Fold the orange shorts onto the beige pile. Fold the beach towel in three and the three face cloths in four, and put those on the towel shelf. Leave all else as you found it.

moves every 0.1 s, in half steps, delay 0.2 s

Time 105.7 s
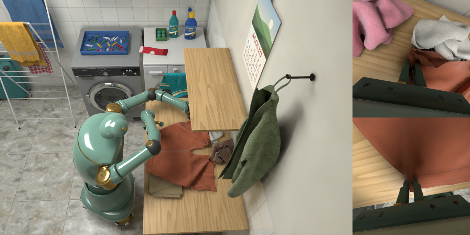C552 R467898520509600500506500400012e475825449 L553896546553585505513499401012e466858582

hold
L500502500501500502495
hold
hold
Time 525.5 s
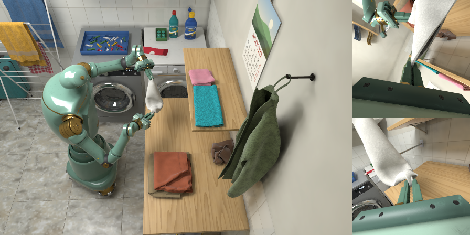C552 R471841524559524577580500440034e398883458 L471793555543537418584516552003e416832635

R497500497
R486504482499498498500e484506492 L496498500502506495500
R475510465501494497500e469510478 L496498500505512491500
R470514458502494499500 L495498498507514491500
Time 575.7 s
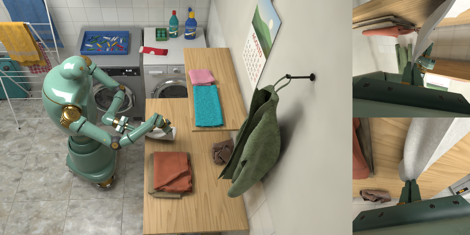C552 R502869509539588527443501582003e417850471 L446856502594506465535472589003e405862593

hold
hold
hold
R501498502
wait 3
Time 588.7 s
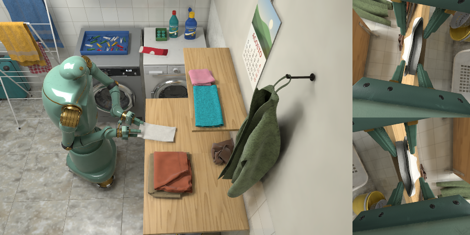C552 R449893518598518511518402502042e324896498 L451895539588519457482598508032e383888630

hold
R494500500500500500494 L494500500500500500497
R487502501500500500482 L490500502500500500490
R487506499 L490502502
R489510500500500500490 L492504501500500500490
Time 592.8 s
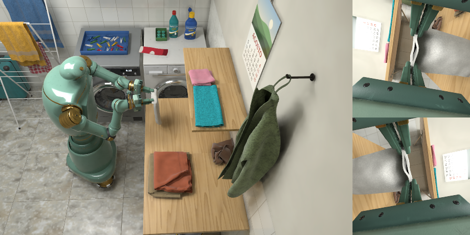C552 R474822536595511529510401505004e395884510 L472823559596513475488599505006e407867619

R492440544501498497500e545452510 L496440547
R492440544e543450510 L494440548501498497500
R495440545499498498500e544446508 L494440548
R495446541e541446500 L492444544
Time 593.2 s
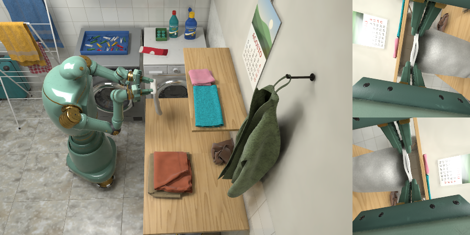C552 R473808547595510530509400505004e406871516 L471809570596511476489599505006e411861621

R495466524499500498500e524466496 L494466526500498500500
Re508488494
R499498498
L500498500
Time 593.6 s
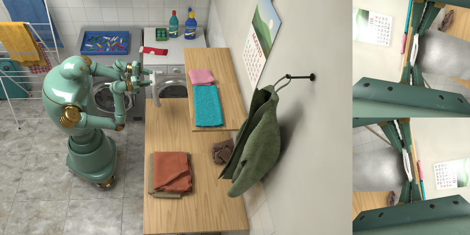C552 R472801553595509530508400506004e411864517 L470801576596511476490599505006e413857622

hold
hold
hold
hold
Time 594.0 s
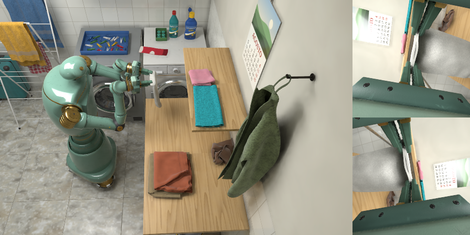C552 R472801553595509531508400506004e412864516 L470801576597511477490599505006e413857621

hold
hold
hold
hold
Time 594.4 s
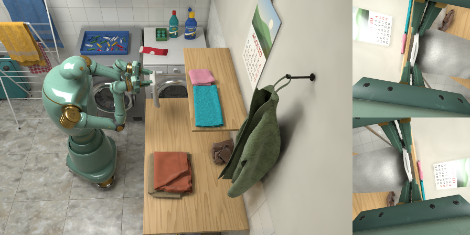C552 R472801553595509531508400506004e412864516 L470801576597511477490599505006e413857621

hold
hold
hold
hold
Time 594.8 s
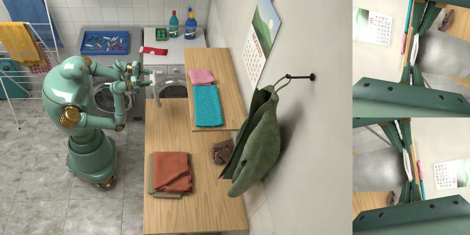C552 R472801553595509530508400506004e412864516 L470801576597511477490599505006e413857621

hold
hold
hold
hold
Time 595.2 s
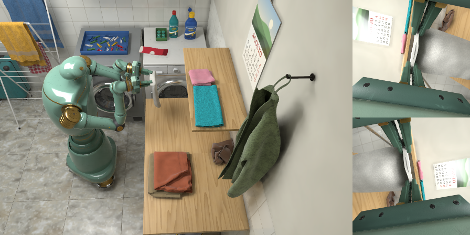C552 R472801553595509531508400506004e412864516 L470801576597511477490599505006e413857621

hold
hold
hold
hold
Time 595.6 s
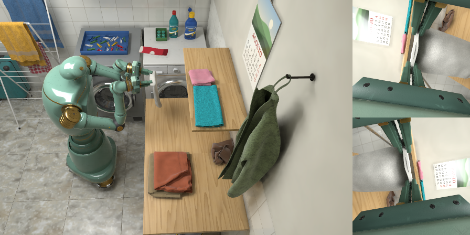C552 R472801553595509531508400506004e412864516 L470801576597511477490599505006e413857621

hold
hold
hold
R498498501
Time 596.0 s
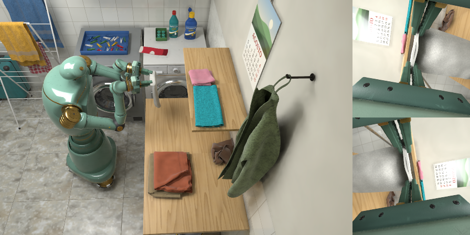C552 R472801553595509531508400506004e412864516 L470801576597511477490599505006e413857621

R496490502 L496492500
R497480503e497482499 L496482500499500498500e495484504
R496470502e494470492 L496472500e490472508
R494464500e490464487 L494464500e488462507
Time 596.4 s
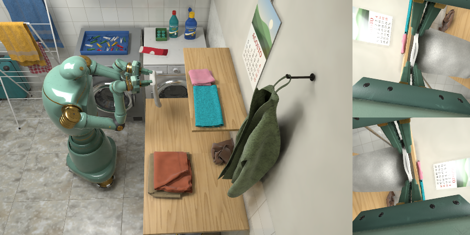C552 R472800553595509530508400506004e412863517 L470800576597511477490599505006e413856621

R496460500499500498500e491460489 L495460498e489458505
R498452501e494452490 L499454498e491452504
R498444501e497444493 L498446501e492446501
R497446499e494446492 L496448500e492448501
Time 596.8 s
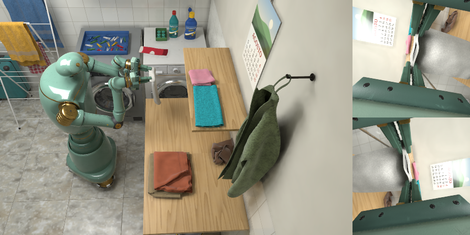C552 R472792553595509530507400506004e410855515 L469792576597510477490599505006e411849622

R497454499e492454490 L497454499e489452505
R498460501e491456489 L500460500e488456507
R500458500e493454488 L500458500e490454506
R500456500e494454490 L498456501e492454506
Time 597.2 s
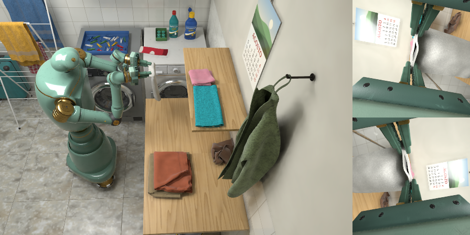C552 R471781553595509530507400506004e409844514 L469782576597511477490599504006e409838623

R497458499e492456490 L498458501e492456506
R498458501e492456490 L498456501e491454504
R498458501e492456490 L497458499e491456504
R499456498e494454492 L498456501e491454504
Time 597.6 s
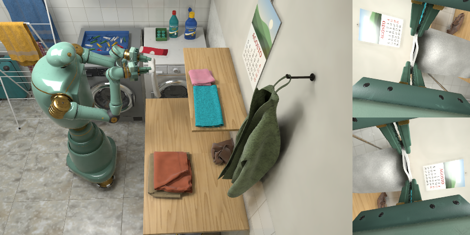C552 R471772554595509530507400506004e408834512 L469773576597511477490599505006e407828624

R499458498e494456490 L500458500e492456506
R500458500e494456490 L500458500e492456506
R498458501e494456492 L498458501e493456503
R498458501e494456492 L498458501e493456503
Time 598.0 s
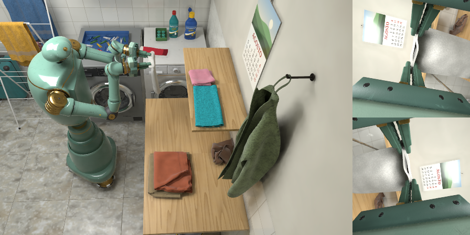C552 R472763553595509530507400506004e406824510 L469764576597511476490599505006e405818625

R498456501e495454493 L500456500e493454503
R500458500e494456492 L500458500e493456505
R500460500e494456492 L498460501e493456505
R498458501e494454492 L497458499e493456503
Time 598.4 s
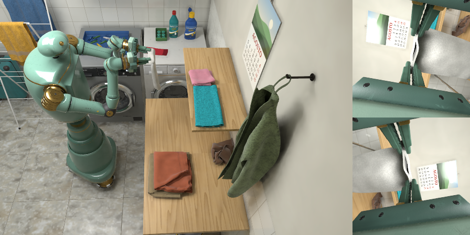C552 R472753554595509530507400506004e405812508 L469754576597511477490599505006e403806625

R498454501e497452493 L499454498e494452502
R499456498e497454493 L500458500e494454502
R499458498e497454493 L500458500e494456502
R500458500e497454493 L500458500e496456502
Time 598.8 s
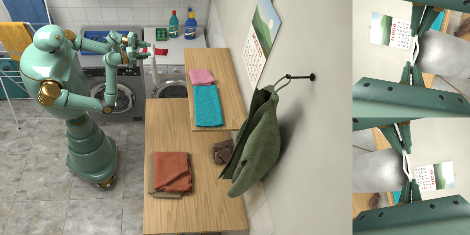C552 R472744554595509530507400506004e404802507 L469745576597511477490599505006e402796626

R500456500e498454494 L498456501e496454502
R498458501e498456494 L498458501e496456502
R498460501e497456493 L497460499e496458502
R500466500e496460491 L500466500e495460504
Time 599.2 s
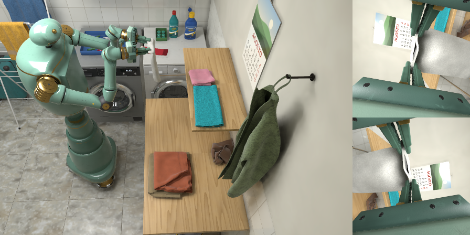C552 R472736554595509530507400506004e404795506 L469737576597511477490599505006e401789626

R499474498e495466489 L500472500e493468505
R499482498e496476491 L500480500500500500500e494478502
R498490501500498500500e500488494
Re502494499
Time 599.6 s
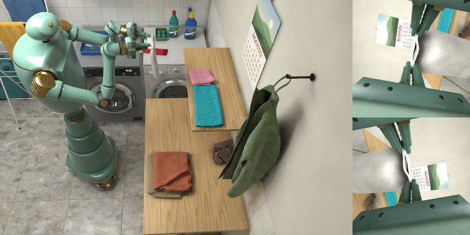C552 R472730554595509530507400506004e403787504 L469731576597511476490599505006e400781627

R500496500500500500500
hold
hold
hold
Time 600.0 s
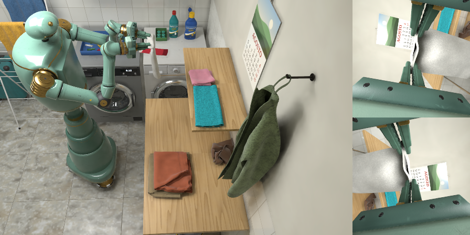C552 R472730554595509531508400506004e403785503 L470730576597511477490599505006e399780627

hold
B501502500
B504504500
B508506500
B511509500
B513512500
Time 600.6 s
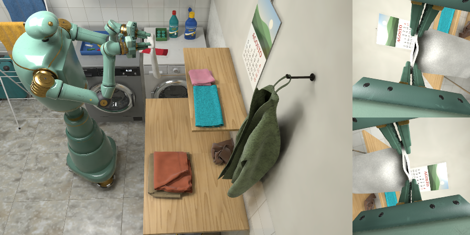C552 R472729554595509531508400505004e404785504 L470730576597511477490599505006e400780628

R501500502 B516514500
B519516500
B521518500
B522520500
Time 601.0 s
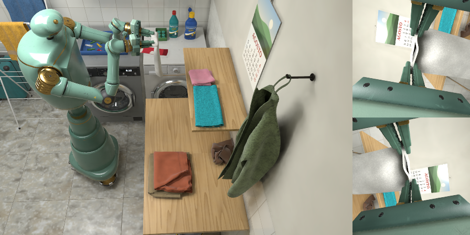C552 R478729559595509531508400506004e409785509 L475730581597511477490599505006e405780633

B524522500
B526523499
B527523499
B528524500
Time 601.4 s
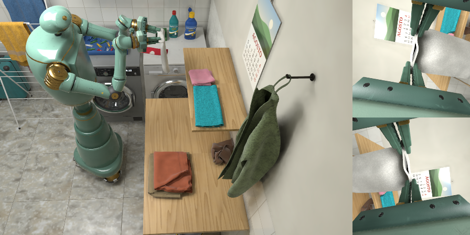C552 R487729568595509531508400506004e418785518 L485730590597511477490599505006e415780642

B528524500
B527524500
B527524500
B526523500
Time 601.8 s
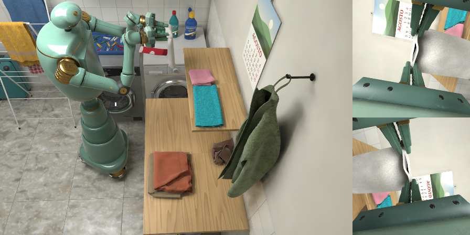C552 R500730580595509530508400506004e432785531 L497730602597511476490599505006e429780655

B525521500
B523520500
B521518500
B519517499
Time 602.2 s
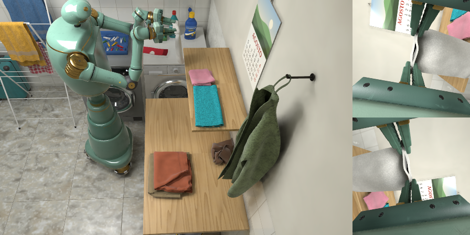C552 R509729589595509530508400506004e440785539 L506730611597511476490599505006e436780662

B517515500
B514512500
B511509500
B507507500
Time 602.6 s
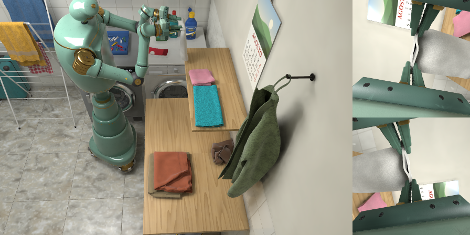C552 R517730596595509530508400506004e448785546 L515730619597511476490599505006e444780670

B504504500
hold
hold
hold
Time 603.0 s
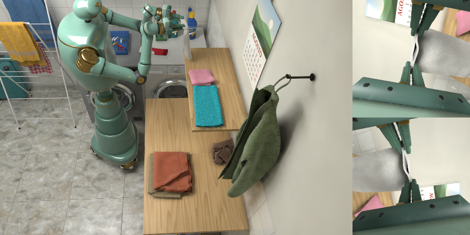C552 R520730600595509530508400506004e451785549 L518730622597511476490599505006e448780673

hold
hold
hold
hold
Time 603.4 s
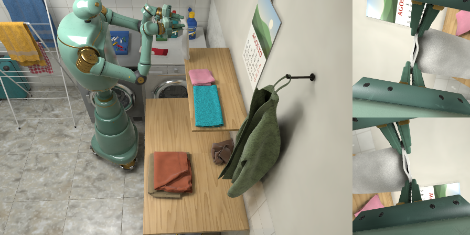C552 R520729599595509530508400506004e451785549 L518730622597511476490599505006e448780673

hold
hold
hold
hold
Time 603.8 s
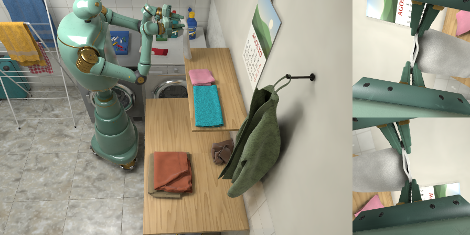C552 R520729599595509530508400506004e451785549 L518730622597511476490599505006e448780673

hold
hold
hold
hold
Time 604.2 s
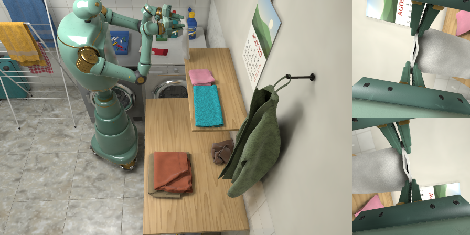C552 R520729599595509530508400506004e451785549 L518730622597511476490599505006e448780673

hold
hold
hold
hold
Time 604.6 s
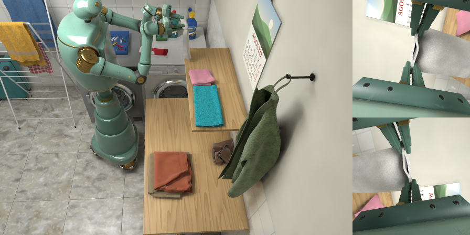C552 R520729599595509530508400506004e451785549 L518730622597511476490599505006e448780673

hold
hold
hold
hold
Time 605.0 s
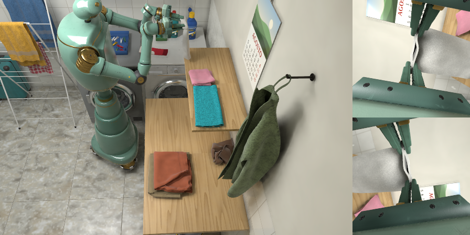C552 R520729599595509530508400506004e451785549 L518730622597511476490599505006e448780673

hold
hold
hold
hold
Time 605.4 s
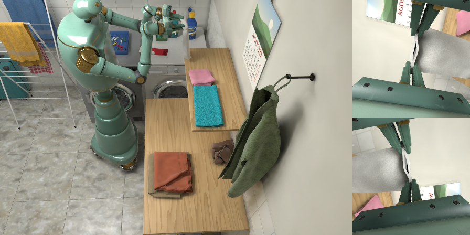C552 R520729599595509530508400506004e451785549 L518730622597511476490599505006e448780673

hold
hold
hold
hold
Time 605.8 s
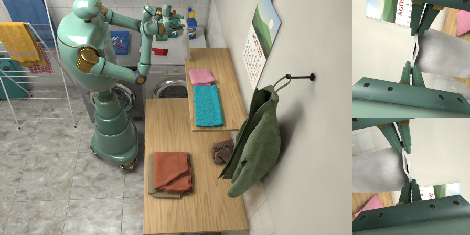C552 R520729599595509530508400506004e451785549 L518730622597511476490599505006e448780673

hold
R536498503 L538500502
R572498503 L575502504
R592500503 L596502506
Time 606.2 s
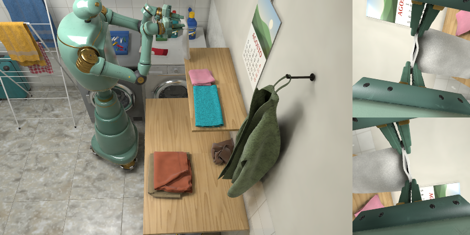C552 R520729599595509530508400506004e451785549 L518730622597511476490599505006e448780673

R591502501 L594502507
R589500500 L587498505
R584500500 L579496502
R574498500 L570496502
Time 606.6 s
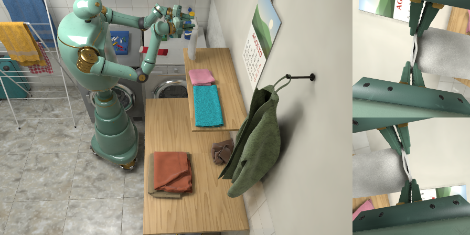C552 R540730601595510530508401506004e455776547 L538731623597511477489599505006e451772673

R564500502 L564500502
R555502503 L557500502
R555502503 L555500503
R553500502 L554502504
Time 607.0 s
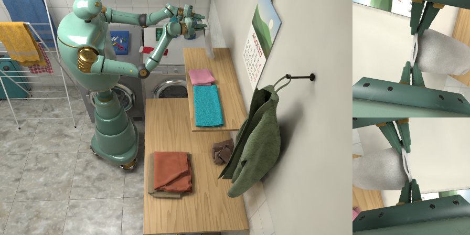C552 R556730601595510530508400506004e458767549 L553731624597511476490599505006e453764670

R551500503 L553502502
R539502501 L540502503
R528502499 L527500502
R522500500 L520500501
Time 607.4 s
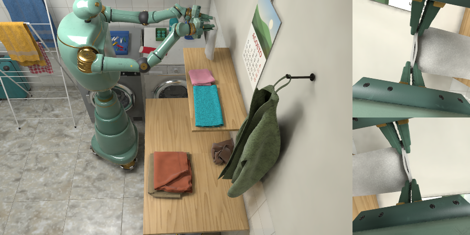C552 R566731602595509530508400506004e459760551 L564732624597511476490599505006e454758666

R520500501 L519498499
R522502500 L520498501
R522502500 L520500501
hold
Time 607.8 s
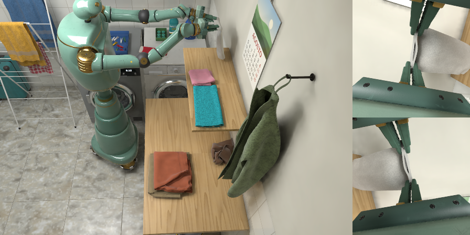C552 R572731602595509530508400506004e459752555 L570732625597511476490599505006e454751661

R502498499
L498496501
hold
hold
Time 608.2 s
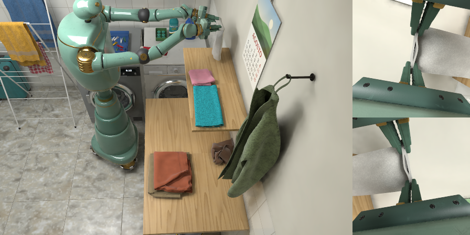C552 R575732602595509530508400506004e458749557 L572732625597511476490599505006e454749659

hold
hold
R497498499 L496498500
R497498497
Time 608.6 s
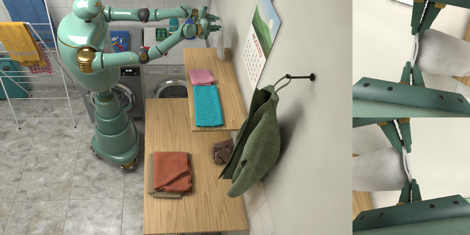C552 R575732602595509530508400506004e458749557 L572732625597511476490599505006e454749659

hold
hold
hold
hold
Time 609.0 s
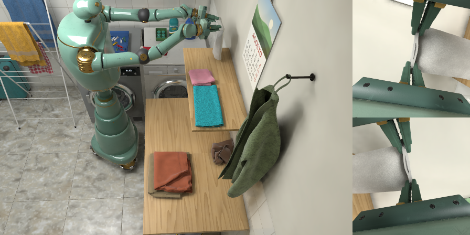C552 R575732602595509531508400506004e459750556 L572732625597511476490599505006e454749659

R497498499
hold
hold
hold
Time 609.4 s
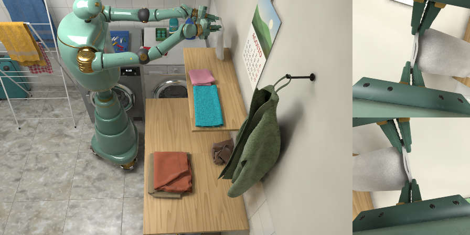C552 R575732602595509531508400506004e459750556 L572732625597511476490599505006e454749659

hold
hold
hold
hold
